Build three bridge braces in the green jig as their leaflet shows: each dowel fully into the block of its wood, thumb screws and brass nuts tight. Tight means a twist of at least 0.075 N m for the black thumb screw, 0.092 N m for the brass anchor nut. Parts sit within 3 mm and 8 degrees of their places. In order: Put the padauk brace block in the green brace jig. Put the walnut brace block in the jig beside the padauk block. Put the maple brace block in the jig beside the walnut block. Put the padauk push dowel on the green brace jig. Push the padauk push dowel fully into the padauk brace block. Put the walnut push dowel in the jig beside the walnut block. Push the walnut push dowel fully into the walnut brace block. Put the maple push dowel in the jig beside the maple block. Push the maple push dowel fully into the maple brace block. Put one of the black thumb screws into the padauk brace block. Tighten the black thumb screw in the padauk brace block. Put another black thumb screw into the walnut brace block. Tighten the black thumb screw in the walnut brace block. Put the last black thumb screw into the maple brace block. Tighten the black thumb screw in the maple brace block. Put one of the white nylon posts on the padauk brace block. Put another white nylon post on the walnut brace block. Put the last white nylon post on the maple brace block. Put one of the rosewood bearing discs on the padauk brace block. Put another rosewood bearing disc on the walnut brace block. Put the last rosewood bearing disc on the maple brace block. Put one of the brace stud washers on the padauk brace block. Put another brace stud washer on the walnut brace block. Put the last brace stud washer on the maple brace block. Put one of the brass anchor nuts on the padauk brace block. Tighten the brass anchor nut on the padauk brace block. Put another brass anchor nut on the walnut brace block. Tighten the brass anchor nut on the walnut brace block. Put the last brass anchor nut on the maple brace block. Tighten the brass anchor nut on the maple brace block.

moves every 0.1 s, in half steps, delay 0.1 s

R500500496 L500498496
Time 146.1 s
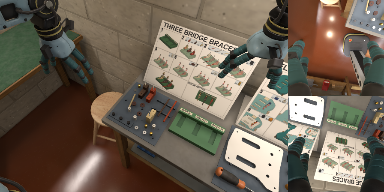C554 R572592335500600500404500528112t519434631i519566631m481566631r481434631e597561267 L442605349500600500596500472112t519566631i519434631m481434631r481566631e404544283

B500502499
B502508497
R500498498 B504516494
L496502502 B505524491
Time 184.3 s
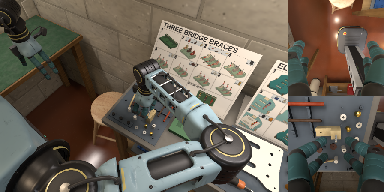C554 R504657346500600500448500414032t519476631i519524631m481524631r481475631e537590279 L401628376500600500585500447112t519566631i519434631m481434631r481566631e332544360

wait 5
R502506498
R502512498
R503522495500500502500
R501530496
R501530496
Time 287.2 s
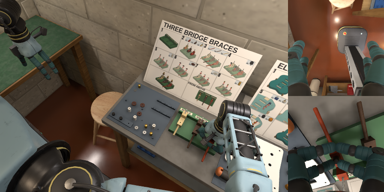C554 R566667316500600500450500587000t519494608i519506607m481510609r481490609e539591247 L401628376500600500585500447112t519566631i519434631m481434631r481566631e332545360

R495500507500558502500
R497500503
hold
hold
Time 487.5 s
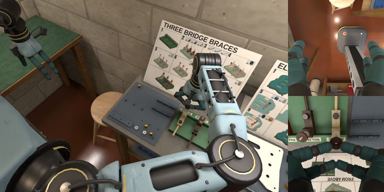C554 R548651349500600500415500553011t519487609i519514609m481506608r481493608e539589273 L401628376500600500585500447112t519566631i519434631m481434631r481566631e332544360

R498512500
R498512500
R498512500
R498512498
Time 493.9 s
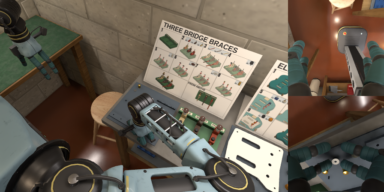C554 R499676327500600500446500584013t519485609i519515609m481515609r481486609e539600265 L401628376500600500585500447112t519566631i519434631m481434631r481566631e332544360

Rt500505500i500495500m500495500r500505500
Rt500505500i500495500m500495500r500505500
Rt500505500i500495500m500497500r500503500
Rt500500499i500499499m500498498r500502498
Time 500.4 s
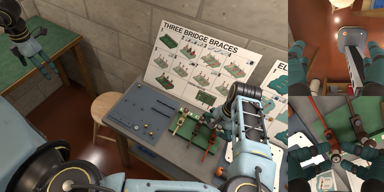C554 R570656324500600500448500585015t519485609i519515609m481516609r481485609e540590255 L401628376500600500585500447112t519566631i519434631m481434631r481566631e332544360

R399468507500494500500
R367480510500492500500
R345492511500490502500
R335502513500488502500
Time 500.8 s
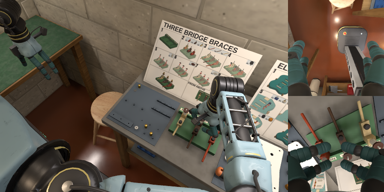C554 R554651326501600500445501583015t519485609i519516609m481516609r481485609e540589251 L401628376500600500585500447112t519566631i519434631m481434631r481566631e332544360

R331512512498488502500
R329518512498488502500
R329526512498488502500
R331532512500488502500
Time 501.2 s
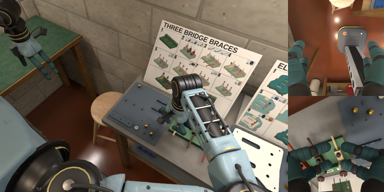C554 R527653328501600499439501579015t519485609i519516609m481516609r481485609e540590253 L401628376500600500585500447112t519566631i519434631m481434631r481566631e332544361

R335542511500488502500
R345550511501490504500
R371558508501492504500e487538574
R401562505500494502500e487534562
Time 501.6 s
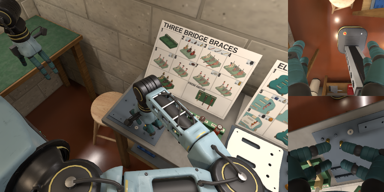C554 R501660331501600499434501575015t519485609i519516609m481516609r481485609e539595264 L401628376500600500585500447112t519566631i519434631m481434631r481566631e332544361

R439554503
R469542500500496502500
R487526499502498502500
hold
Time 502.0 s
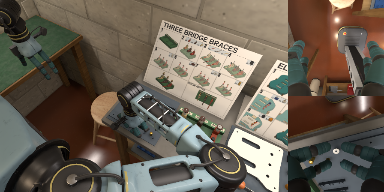C554 R491669332500600499433501574015t519485609i519516609m481516609r481485609e537600272 L401628376500600500585500447112t519566631i519434631m481434631r481566631e332544360

hold
hold
hold
R500508498
R500518498
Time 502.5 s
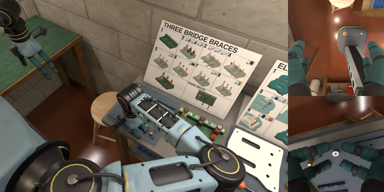C554 R491670331500600500432500574015t519485609i519516609m481516609r481485609e537601272 L401628376500600500585500447112t519566631i519434631m481434631r481566631e332544360

R500526498
R500530498
R502526498
R500520498
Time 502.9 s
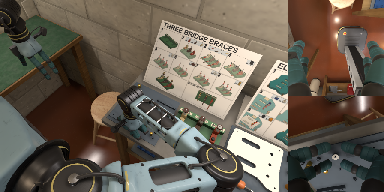C554 R491673332500600500432500574015t519485609i519516609m481516609r481485609e537602273 L401628376500600500585500447112t519566631i519434631m481434631r481566631e332544360

R500510498
hold
hold
Rt500505500i500495500m500495500r500505500
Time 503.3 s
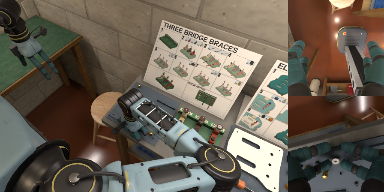C554 R491676331500600500432500574015t519485609i519516609m481516609r481485609e537603273 L401628376500600500585500447112t519566631i519434631m481434631r481566631e332544360

hold
Rt500505500i500495500m500495500r500505500
Rt500505500i500495500m500495500r500505500
Rt500505500i500495500m500495500r500505500
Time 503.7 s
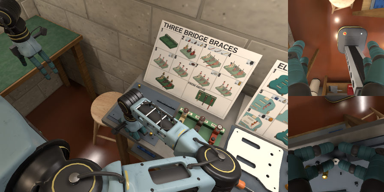C554 R491676331500600500432500574005t519490609i519511609m481511609r481489609e537603273 L401628376500600500585500447112t519566631i519434631m481434631r481566631e332544360

Rt500505500i500495500m500495500r500501500
Rt500500499i500499499m500498499r500502499
Rt500500498i500498497m500496496r500504496
Rt500502498i500496496m500494495r500507495
Rt500503498i500495496m500493495r500508495
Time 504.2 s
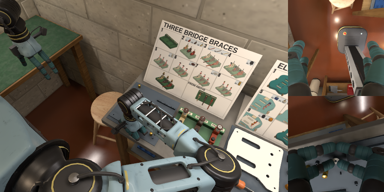C554 R491676331500600500432500574000t519493608i519507608m481510610r481490610e537603273 L401628376500600500585500447112t519566631i519434631m481434631r481566631e332544361

Rm500493495
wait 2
R500496498
R500488498500498500500
R502474498
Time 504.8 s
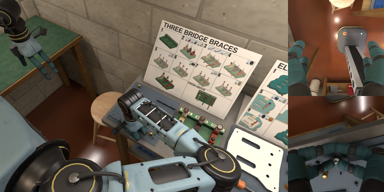C554 R491676331500600500432500574000t519494608i519506608m481510610r481490610e537603273 L401628376500600500585500447112t519566631i519434631m481434631r481566631e332544361

R510460498
R537440500
R567424500
R598422501
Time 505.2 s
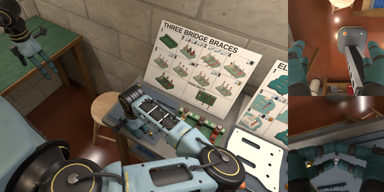C554 R493670331500600500432500573000t519494608i519506608m481510610r481490610e538601271 L401628376500600500585500447112t519566631i519434631m481434631r481566631e332544360

R621426500
R635438501500498500500
R644446502
R648456501e503474465
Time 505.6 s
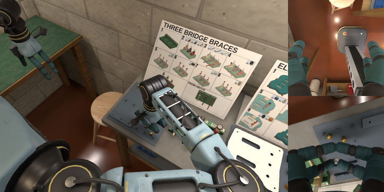C554 R511658332500600500431500573000t519494608i519506608m481510610r481490610e540594261 L401628376500600500585500447112t519566631i519434631m481434631r481566631e332544360

R649460500e501478477
R648470501e501480487
R643478500
R629490501
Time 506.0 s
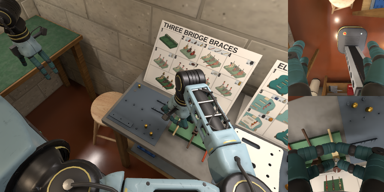C554 R536651332499600500431499572000t519494608i519506608m481510610r481490610e540590256 L401628376500600500585500447112t519566631i519434631m481434631r481566631e332544361

R606500500500498498500
R574510500
R543516499
R520514498
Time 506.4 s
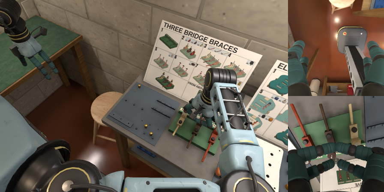C554 R554651333498600500430499572000t519494608i519506608m481510610r481490610e540590258 L401628376500600500585500447112t519566631i519434631m481434631r481566631e332544360

hold
hold
hold
R498500500
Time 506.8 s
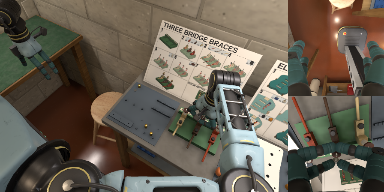C554 R557653332499600500430500572000t519494608i519506608m481510610r481490610e540590258 L401628376500600500585500447112t519566631i519434631m481434631r481566631e332544360

hold
R498502500
R498506500502502500500
R496510501
R496510501
R496512499
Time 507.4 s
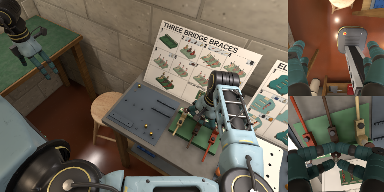C554 R557654333500600500431500572000t519494608i519506608m481510610r481490610e540590258 L401628376500600500585500447112t519566631i519434631m481434631r481566631e332544360

R498512498
R498512498
R500512498
R500512498
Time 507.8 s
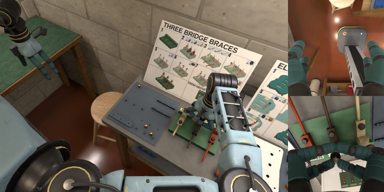C554 R557656333500600500431499572000t519494608i519506608m481510610r481490610e540591258 L401628376500600500585500447112t519566631i519434631m481434631r481566631e332544360

R500514498
R498510500
R498506500
R498498498
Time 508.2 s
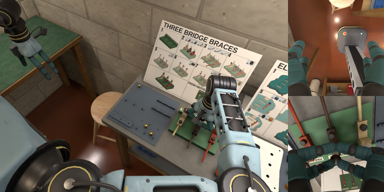C554 R557658333500600500431499572000t519494608i519506608m481510610r481490610e540592259 L401628376500600500585500447112t519566631i519434631m481434631r481566631e332544360

Rr500507495
hold
hold
hold
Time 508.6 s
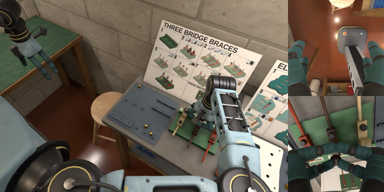C554 R557658333500600501431499572000t519494608i519506608m481510610r481490610e540592258 L401628376500600500585500447112t519566631i519434631m481434631r481566631e332544361

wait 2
Rt500499499i500500498m500496496r500504496
Rt500494500i500506500m500502498r500498498
Rt500491501i500509501m500505499r500495499
Rt500492502i500508502m500506500r500494500
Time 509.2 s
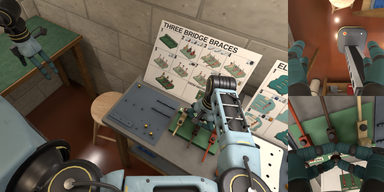C554 R557658333500600500431499572000t519492607i519508607m481510609r481490609e540592258 L401628376500600500585500447112t519566631i519434631m481434631r481566631e332544360

hold
hold
hold
R498496500
R498488500498500498500
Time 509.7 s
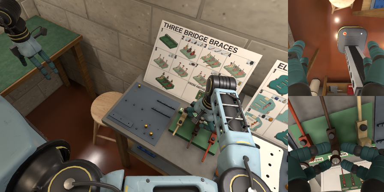C554 R557658333500600501431499572015t519484609i519515609m481516609r481484609e540592258 L401628376500600500585500447112t519566631i519434631m481434631r481566631e332544360

R495478503498502498500
R483466514498508498500r500501500
R464462530500516500500
R436468553500528500500
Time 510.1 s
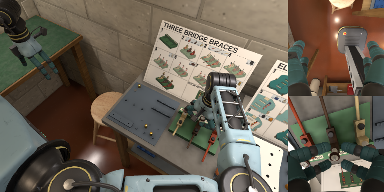C554 R556655334500600500432500573015t519484609i519515609m481516609r481484609e540591259 L401628376500600500585500447112t519566631i519434631m481434631r481566631e332544360

R414478574500536500500
R398490588500542500500
R391500593500546500500e483506594
R387508594500546500500
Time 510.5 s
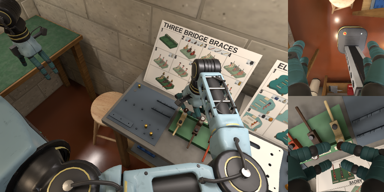C554 R544651344500600499446501584015t519484609i519515609m481516609r481485609e539591268 L401628376500600500585500447112t519566631i519434631m481434631r481566631e332544360

R387514594500546500500
R387520594502546500500
R387526592502548500500
R387530592502546502500e442518603
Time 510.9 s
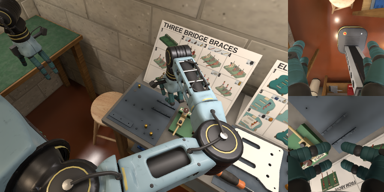C554 R526653360500600498470502595015t519484609i519515609m481516609r481485609e535593285 L401628376500600500585500447112t519566631i519434631m481434631r481566631e332544361

R388536590502546502500
R394544586502544500500
R402554578502540500500
R420560564504532499500
